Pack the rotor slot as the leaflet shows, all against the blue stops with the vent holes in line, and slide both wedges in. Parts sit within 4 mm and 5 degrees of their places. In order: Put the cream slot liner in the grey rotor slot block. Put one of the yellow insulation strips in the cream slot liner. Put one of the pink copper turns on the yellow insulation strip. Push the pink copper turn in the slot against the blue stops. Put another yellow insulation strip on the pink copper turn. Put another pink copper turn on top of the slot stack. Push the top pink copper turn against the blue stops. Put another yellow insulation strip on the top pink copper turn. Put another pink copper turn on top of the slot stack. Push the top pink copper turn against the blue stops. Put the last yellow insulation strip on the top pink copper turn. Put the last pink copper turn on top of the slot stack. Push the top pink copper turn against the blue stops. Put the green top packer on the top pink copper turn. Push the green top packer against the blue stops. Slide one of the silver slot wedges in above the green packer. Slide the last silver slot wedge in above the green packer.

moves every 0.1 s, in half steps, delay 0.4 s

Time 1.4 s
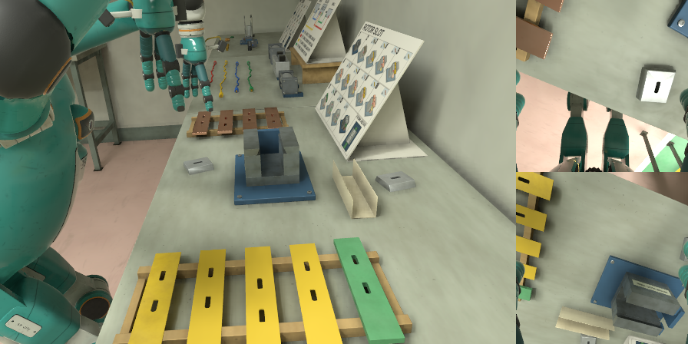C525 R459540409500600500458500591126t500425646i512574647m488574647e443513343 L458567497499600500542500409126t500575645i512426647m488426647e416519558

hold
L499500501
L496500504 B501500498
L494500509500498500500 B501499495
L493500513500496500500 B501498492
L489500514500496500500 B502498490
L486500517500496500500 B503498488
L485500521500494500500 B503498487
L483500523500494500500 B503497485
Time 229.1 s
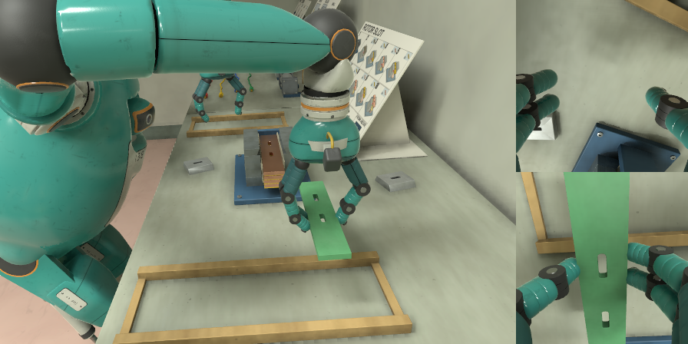C525 R515577375500600500400500497034t500474645i512526647m488526646e445512347 L470578504500600500593500537072t500546645i512456647m488456647e460514578

R482492547
R485494547
R488496550
R490496552
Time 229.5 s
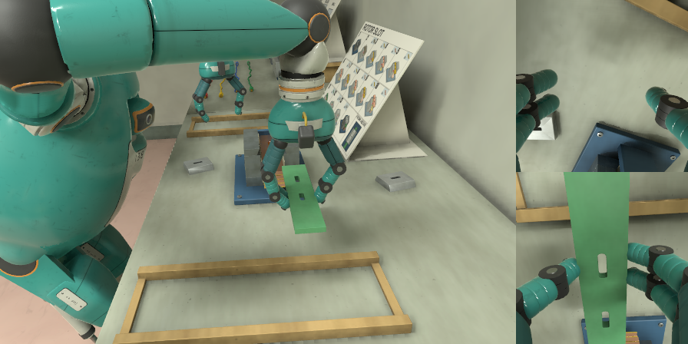C525 R509574385500600500400500497034t500474645i512526647m488526646e445511347 L470578504500600500593500537072t500546645i512456647m488456647e460514578

R492498551503500500500e518492515
R492500551e518494515
R490502550
R489502551
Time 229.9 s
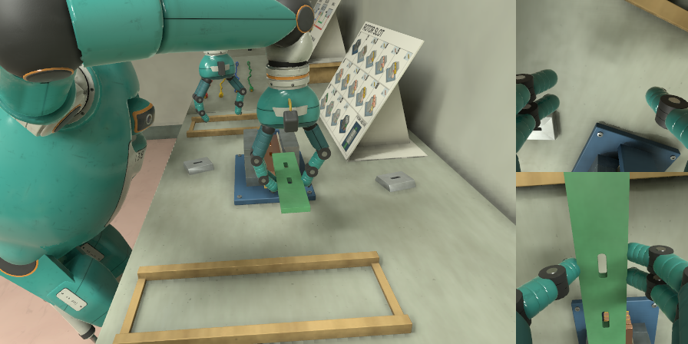C525 R506573396500600500400500497034t500474645i512526647m488526646e448508350 L470578504500600500593500537072t500546645i512456647m488456647e460514578

R492502551
R493500550
R495500551
R493502552
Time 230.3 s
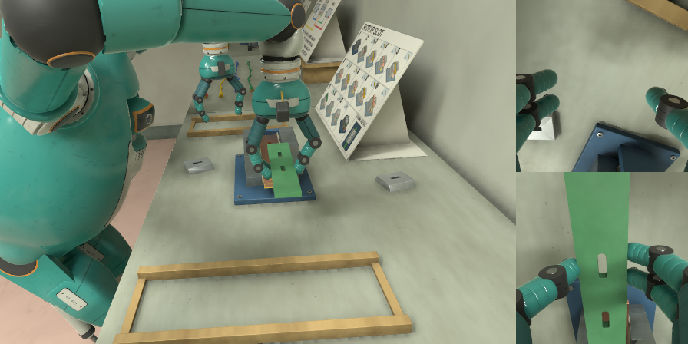C525 R504573405500600501400500497034t500474645i512526647m488526646e451507353 L470579504500600500593500537072t500546645i512456647m488456647e460514578

R493502547
R495500540
R496500527
R499500516
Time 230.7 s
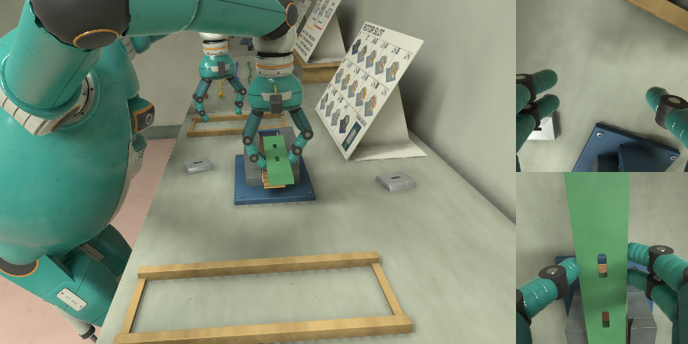C525 R502573416500600501400500497034t500474645i512526647m488526646e455503359 L470578504500600500593500537072t500546645i512456647m488456647e460514578

R499500507
hold
hold
hold
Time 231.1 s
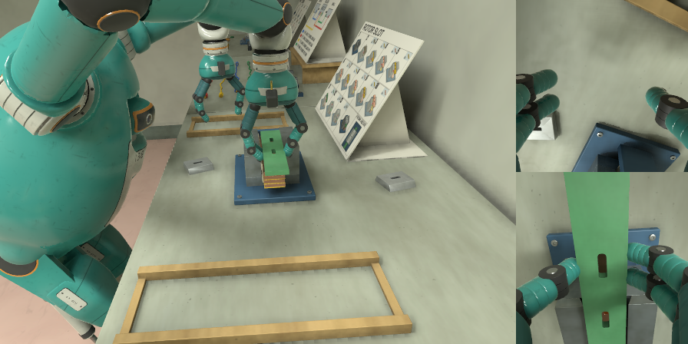C525 R501574425500600501400500497034t500474645i512526647m488526646e459501365 L470578504500600500593500537072t500546645i512456647m488456647e460514578

R500500500
R500504500
R500506500
R500508500e504508499
R500510500
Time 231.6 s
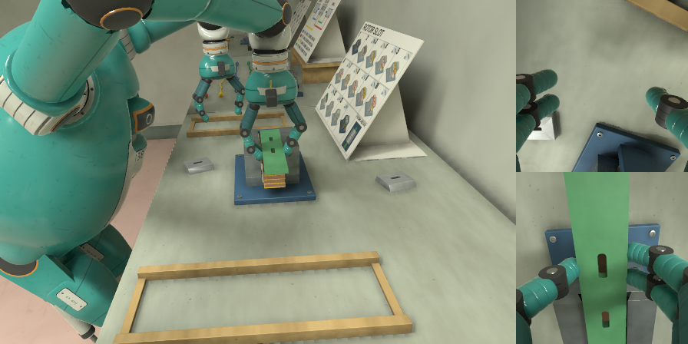C525 R501574426500600501400500497034t500474645i512526647m488526646e459500365 L470578504500600500593500537072t500546645i512456647m488456647e460514578

R499512499
R500512500500498500500
R499512501
R500514503
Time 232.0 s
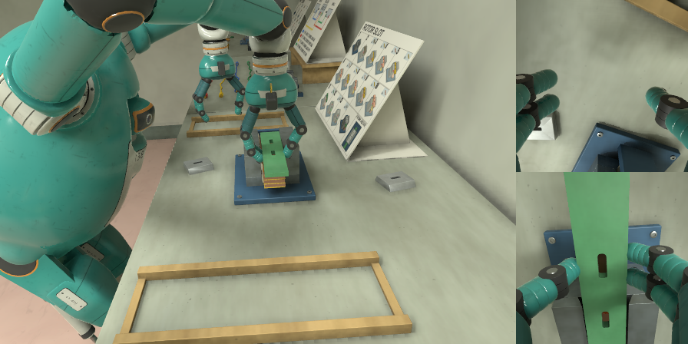C525 R501575426500600501400500497034t500474645i512526647m488526646e460501365 L470578504500600500593500537072t500546645i512456647m488456647e460514578

R500514500
R500510500
R500508500
R500508500
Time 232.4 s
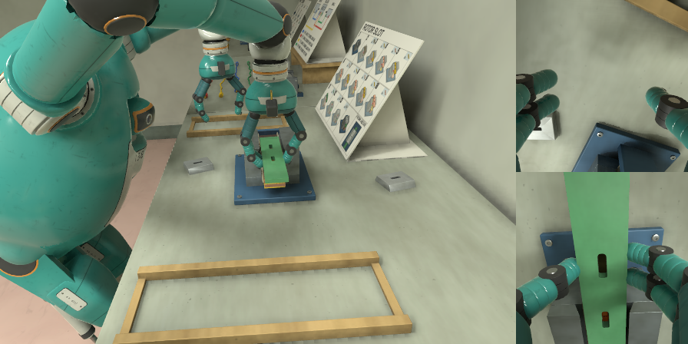C525 R501578426500600501400500496034t500474645i512526647m488526646e460502365 L470578504500600500593500537072t500546645i512456647m488456647e460514578

hold
hold
hold
R500500500t500510498i500492498m500492499
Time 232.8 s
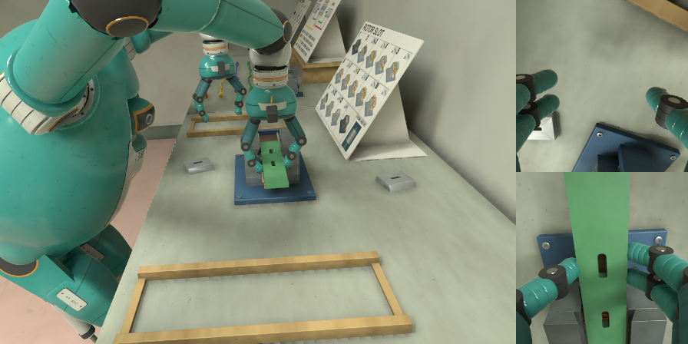C525 R501581426500600501400500496034t500474645i512526647m488526646e461502366 L470578504500600500593500537072t500546645i512456647m488456647e460514578

Rt500501500i500499500m500499500
Rt500499500i500502500m500502500
Rt500498500i500503500m500503500
Rt500497500i500504500m500504500
Rt500495500i500505500m500505500
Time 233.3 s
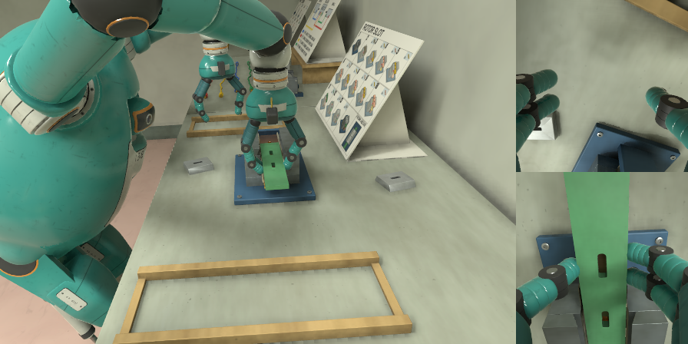C525 R501581426500600501400500496036t500473646i512526647m488526647e461503366 L470578504500600500593500537072t500546645i512456647m488456647e460514578

Rm500503500
Rm500502500
Ri500501500
Rt500499500
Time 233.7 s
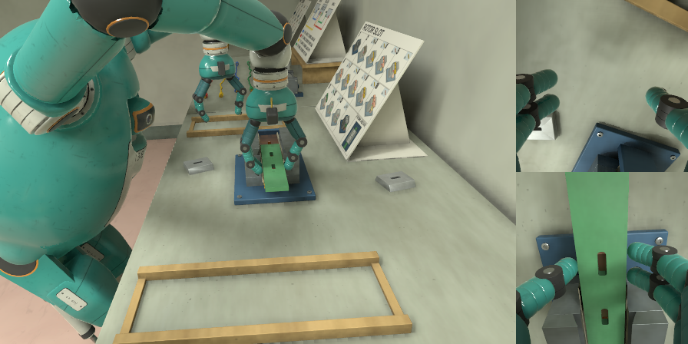C525 R501581426500600501400500496042t500471646i512529647m488529647e461503366 L470578504500600500593500537072t500546645i512456647m488456647e460514578

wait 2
R501500496
R501502490
R501502479
R501500470
R500498463
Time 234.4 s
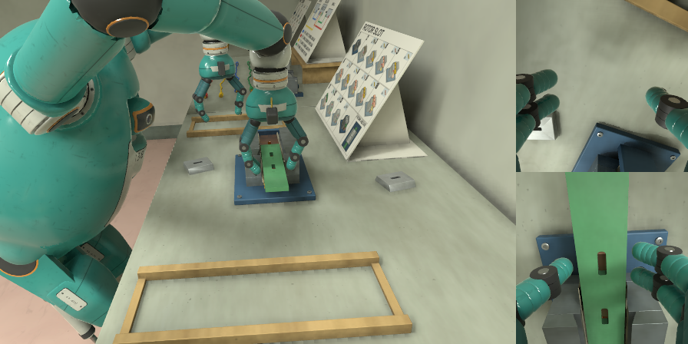C525 R501581426500600501400500496048t500467646i512532647m488532647e461503365 L470578504500600500593500537072t500546645i512456647m488456647e460514578

R500498458
R500500455
R501502456
R501502456
